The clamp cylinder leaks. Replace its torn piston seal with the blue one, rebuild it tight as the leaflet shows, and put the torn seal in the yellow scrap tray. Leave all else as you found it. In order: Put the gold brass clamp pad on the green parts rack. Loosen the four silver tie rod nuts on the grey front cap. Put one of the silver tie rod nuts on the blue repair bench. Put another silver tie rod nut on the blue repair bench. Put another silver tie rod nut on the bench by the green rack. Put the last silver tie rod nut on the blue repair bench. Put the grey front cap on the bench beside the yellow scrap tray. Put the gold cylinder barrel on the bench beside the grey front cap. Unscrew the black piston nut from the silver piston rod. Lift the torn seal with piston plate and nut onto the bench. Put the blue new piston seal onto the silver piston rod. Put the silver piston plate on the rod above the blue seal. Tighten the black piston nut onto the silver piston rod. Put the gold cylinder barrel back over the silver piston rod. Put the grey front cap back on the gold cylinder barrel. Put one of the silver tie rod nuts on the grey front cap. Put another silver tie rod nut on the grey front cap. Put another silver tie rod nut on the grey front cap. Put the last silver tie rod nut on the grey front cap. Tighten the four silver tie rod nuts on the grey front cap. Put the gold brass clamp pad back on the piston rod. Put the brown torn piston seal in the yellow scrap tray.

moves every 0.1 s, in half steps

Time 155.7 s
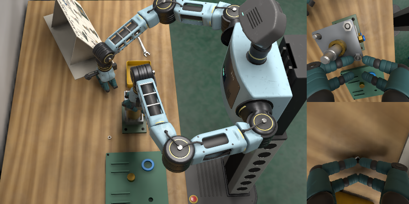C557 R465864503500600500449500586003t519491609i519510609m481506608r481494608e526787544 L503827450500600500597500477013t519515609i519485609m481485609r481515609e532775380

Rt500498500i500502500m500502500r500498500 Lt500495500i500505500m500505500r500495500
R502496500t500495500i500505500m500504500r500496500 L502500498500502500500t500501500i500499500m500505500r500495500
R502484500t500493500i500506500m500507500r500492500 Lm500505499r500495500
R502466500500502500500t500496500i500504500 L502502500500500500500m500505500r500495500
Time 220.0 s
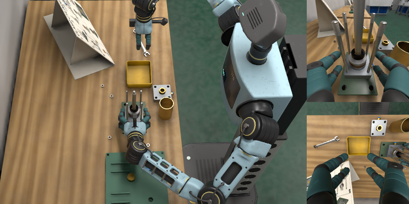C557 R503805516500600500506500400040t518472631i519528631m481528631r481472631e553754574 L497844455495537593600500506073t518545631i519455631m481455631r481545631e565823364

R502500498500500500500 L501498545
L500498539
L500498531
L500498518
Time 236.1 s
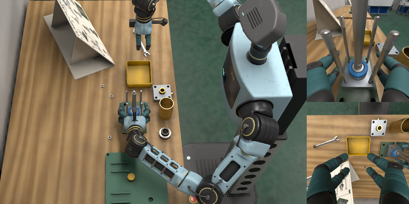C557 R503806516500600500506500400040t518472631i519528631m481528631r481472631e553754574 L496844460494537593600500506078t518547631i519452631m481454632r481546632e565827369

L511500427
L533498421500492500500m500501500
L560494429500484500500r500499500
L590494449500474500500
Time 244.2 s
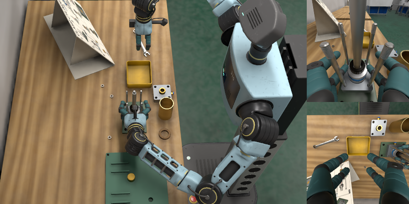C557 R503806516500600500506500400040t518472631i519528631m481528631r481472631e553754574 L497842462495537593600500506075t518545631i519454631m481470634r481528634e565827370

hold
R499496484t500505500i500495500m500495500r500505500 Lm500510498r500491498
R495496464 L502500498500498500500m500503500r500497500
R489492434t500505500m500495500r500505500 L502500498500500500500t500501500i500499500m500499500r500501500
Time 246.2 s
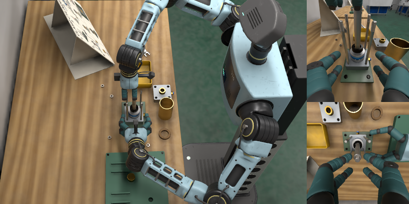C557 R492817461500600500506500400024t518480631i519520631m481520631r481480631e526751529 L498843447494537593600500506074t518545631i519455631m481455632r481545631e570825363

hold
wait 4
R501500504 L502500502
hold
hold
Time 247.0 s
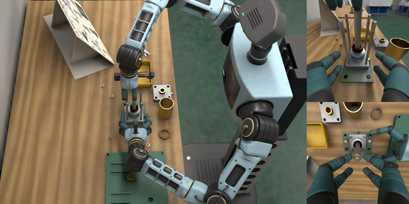C557 R492817461500600500506500400024t518480631i519520631m481520631r481480631e526751529 L498843447494537593600500506074t518545631i519455631m481455632r481545631e570825363

R504498503 L502498502
hold
hold
Rt500504500i500495500m500496500r500504500 L511498504504486501500t500489500i500512500m500511500r500489500
R502500500500498500500 L517496506506474501500
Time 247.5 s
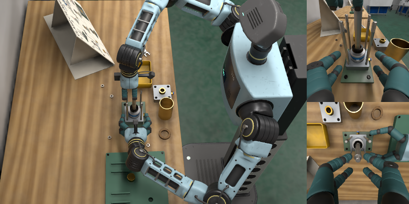C557 R492817462500600500506500400022t518481631i519519631m481519631r481481631e526751529 L498842447493537593600500508069t518543632i519457631m481457632r481543631e571825363

R502500500500500500500t500504500i500495500 L525494507510464502500t500489500i500512500m500511500r500489500
R504498501t500504500i500495500m500496500r500504500 L527492508510462502500t500488500i500512500m500511500r500488500
Rt500504500i500495500 L527492508512460502500t500488500i500512500m500512500r500488500e569510483
Rt500499500i500500499m500496500r500504500 L525494507511460504500t500487500i500512500m500513500r500488500
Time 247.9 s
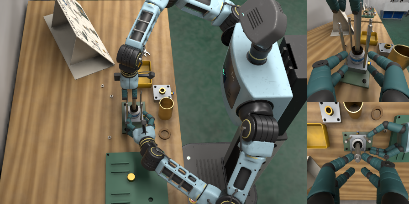C557 R492817461500600500506500400013t518485631i519515632m481514631r481486631e526751529 L501842448472532591596500529038t518527632i519472631m481471632r481529632e582826358

Rt500499500i500500499m500496501r500504501 L525494507511460504500t500488499i500512499m500514499r500487499
L525494507509460506500t500494499i500506499m500507499r500494499
Rm500496500r500504500 L527492510509460506500t500496500i500505500m500506500r500494500
Rm500495500r500505500 L528492512511462506500t500497499i500503499m500504499r500496499
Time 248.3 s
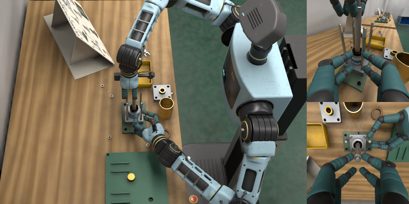C557 R492817461500600500506500400015t518484631i519515631m481510631r481490631e526751529 L504841449451526583586500551018t518517631i519482631m481482631r481519631e592826356

Ri500500501m500494500r500506500 L528490514511462508500t500491497i500513495m500514495r500486495
Ri500500501m500497500r500503500 L524492513509462508500t500497499i500505499m500505498r500495499
Rt500512496i500483494m500485492r500515492 L511492517507464507500t500493498i500511496m500512496r500489496
Rt500522489i500468482m500470480r500530480 L497496524505468505500t500505502i500495503m500494503r500505503
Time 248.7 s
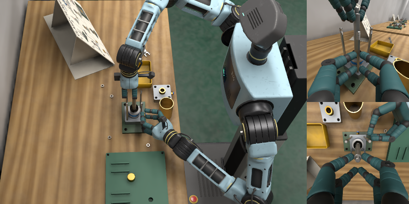C557 R492817461500600500506500400012t518486631i519514631m481506631r481494631e526751529 L508839451433519572573500568003t518510629i519491628m481492628r481509629e607834367

Rt500528484i500460471m500463469r500537469 L482498529t500505502
L471498533502488502500
L465500534
L466498534
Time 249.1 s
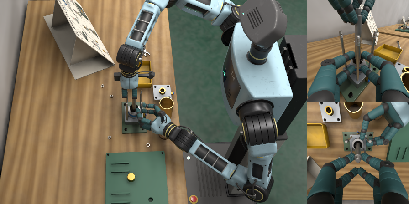C557 R492817462500600500506500400009t518488630i519513631m481505630r481495630e526751529 L503839456426517565566500575013t518515631i519486631m481485631r481514631e610840382

L476500526r500501500
L485498515
L494498507
hold
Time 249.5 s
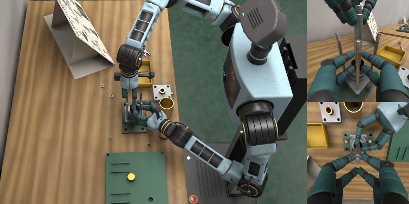C557 R492817461500600500506500400009t518488630i519513631m481505630r481495630e526751529 L500839458426517565566500575013t518515631i519485631m481485631r481516631e607841386

hold
hold
R502498498500476500500 L497498505r500499500
R503498495500448500500
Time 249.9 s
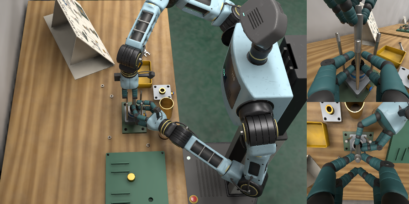C557 R492817461500600500509500400009t518488630i519513631m481505630r481495630e526751529 L500839459426517565566500575013t518515631i519485631m481485631r481516631e607841386

R506498489500410500500 Lr500498499
R509498486500380500500 L497500505
R513498484500360500500
R517498485500352500500
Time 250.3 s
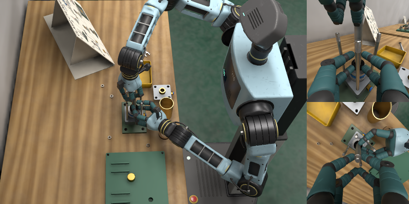C557 R493817459500600500573500431009t519488630i519513631m481505630r481495630e525754528 L500839459426517565566500575013t518515631i519485631m481485631r481516631e606841386

R521500488500350500500 Lr500497500
R524498493500350500500e496512499
R525498497500350500500e498508502
R526498501500350500500
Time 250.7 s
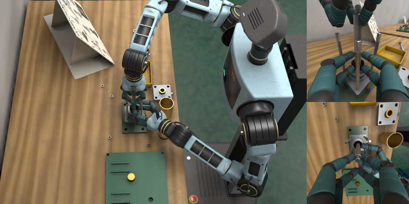C557 R497817457500600500599500513009t519488630i519513631m481505630r481495630e524756528 L500839459426517565566500575013t518515631i519485631m481485631r481516631e606841386

R525498507500350500500 Lr500497500
R522498511500350500500
R519498516500352500500 Lr500496499
R516498520500352500500 Lm500501500
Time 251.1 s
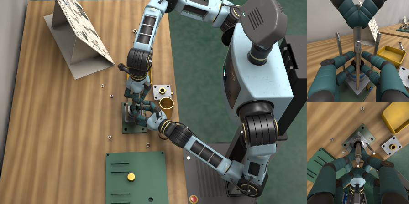C557 R500817458500600500562500578009t519488630i519513631m481505630r481495630e524759531 L500839459426517565566500575013t518515631i519485631m481484631r481516631e606841386

R514500523500352500500 Lm500501500
R509498524500350500500
R503498525500350500500e503510523
R497498524500350500500e504508521
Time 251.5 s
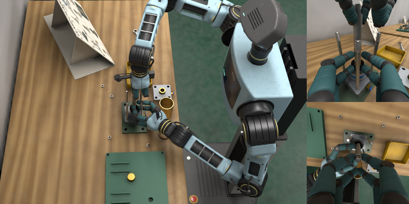C557 R501817463500600500470500595009t519488630i519513631m481505630r481495630e524762535 L500839459426518565566500575013t518515631i519485631m481484631r481515631e606842386

R493498523500350500500e502512519
R490498520500350500500e501512515 Lm500502500
R486500518500350500500e500512510
R481500512500350500500
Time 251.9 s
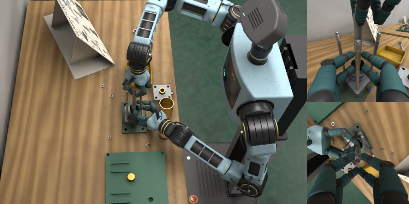C557 R499817466500600500407499538009t519488630i519513631m481505630r481495630e524763538 L500839459426518565566500575013t518515631i519485631m481485631r481516631e606841386

R480498508500350500500
R479498502500350500500
R478498496500350500500
R477500491500358498500 L497498504
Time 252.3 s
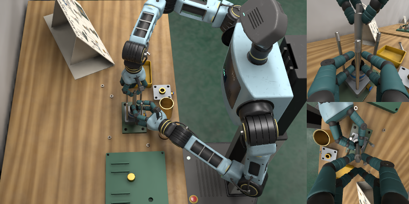C557 R495817466499600500412500453009t519488630i519513631m481505630r481495630e524766537 L500839459426518565566500575013t518515631i519485631m481485631r481516631e606841386

R483500492500398498500 L502498500r500495499
R493498496500452500500 L507498495m500502501
R504498503500528500500 L509498496
R511498506500588500500 Lr500495499
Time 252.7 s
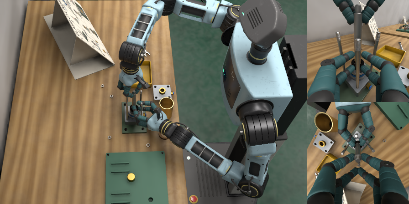C557 R493817465500600500424500435009t519488630i519513631m481505630r481495630e523767535 L500839458426517565566500575013t518515631i519485631m481485632r481513631e607841385

R516498509500626500500e505488513
R521498508500640500500e505486513 Lr500499500
R525498505500644500500e506484511 Lm500501499r500503501
R524498501500644500500 Lr500504501
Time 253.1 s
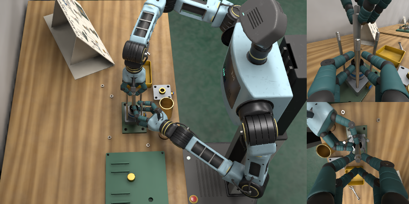C557 R496817466500600500401500511009t518488630i519513631m481505630r481495630e524765537 L501839458426517565566500575013t518515631i519485631m481485632r481512631e607841385

R525498497500644500500
R522498492500644500500
R521498488500644500500 Lm500499500
R518500483500644500500
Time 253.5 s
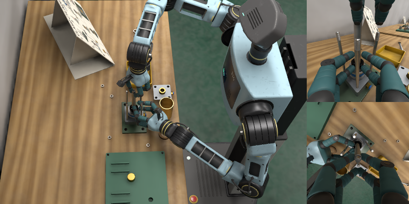C557 R500817465500600500442500581009t518488630i519513631m481505630r481495630e524763538 L501839458426517565566500575013t518515631i519485631m481485631r481515631e607841385

R514500480500644500500
R510498480500644500500e500480482
R504498478500642500500
R500498480500642502500
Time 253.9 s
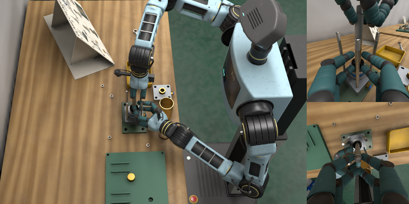C557 R501817461500600500522500598009t518488630i519513631m481505630r481495630e524760535 L501839458426517565566500575013t518515631i519485631m481485631r481515631e607841385

R496498481500644500500
R491498482500644500500
R487498483500644500500
R484500487500644500500
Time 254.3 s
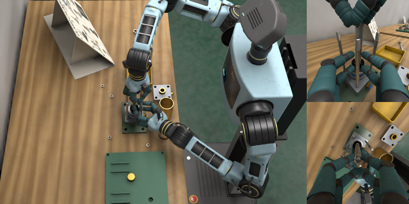C557 R499817458501600500587500548009t518488630i519513631m481505630r481495630e524758531 L501839458426517565566500575013t518515631i519485631m481485631r481515631e607841385

R483498492500644502500
R480498496500644502500e503482484
R479498502500644500500
R481498504500642500500
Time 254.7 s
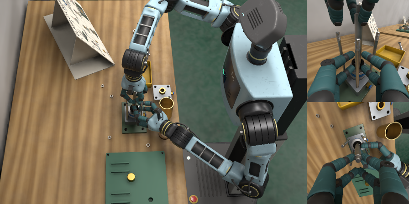C557 R495817457500600500594500466009t518488630i519513631m481505630r481495630e524756528 L501839458426517565566500575013t518515631i519485631m481485631r481515631e607841385

R482498510500642500500
R485498513500642500500
R488498520500644500500 L500500502
R491498523500636500500 L497500505
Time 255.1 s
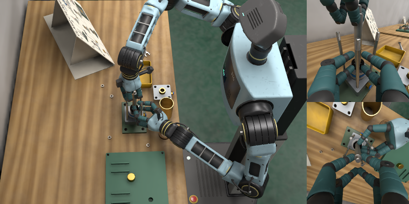C557 R492817460500600500538500408009t518488630i519513631m481505630r481495630e525753528 L500839458426517565566500575013t518515631i519485631m481484631r481515631e607841385

R494498519500596502500 L494498509
R498498512500552500500 L492498509
R501498504 L494498507
Lm500502499
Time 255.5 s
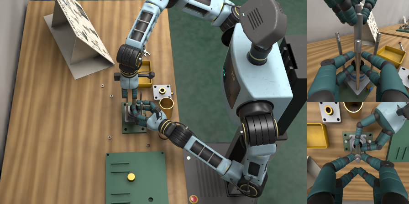C557 R492817461500600500506500400009t518488630i519513631m481505630r481495630e526752530 L500839459426517565566500575013t518515631i519485631m481483632r481516631e606842386

Lm500503499
hold
Lm500503499r500499500
R502498500500496500500 Lm500504499
R502498498500476500500
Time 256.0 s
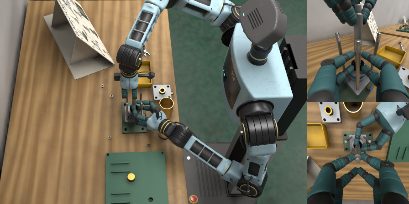C557 R492817461500600500507500400009t518488630i519513631m481505630r481495630e526752529 L500839459426517565566500575013t518515631i519485631m481483631r481516631e606842386

R505498497500450500500
R506498491500410500500 Lm500504499
R509498486500380500500
R513498484500360500500e494512491 Lm500503500r500496499
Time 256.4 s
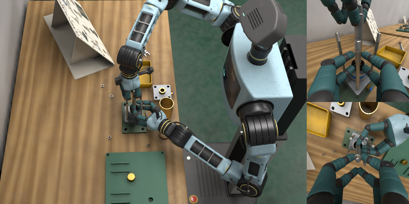C557 R492817460500600500548500412009t519488630i519513631m481505630r481495630e525754529 L500839459426517565566500575013t518515631i519485631m481485630r481518632e606842386

R517498485500354500500e495510493
R521498488500350500500 Lr500495499
R522498490500350502500
R526498495500350502500 Lr500494498
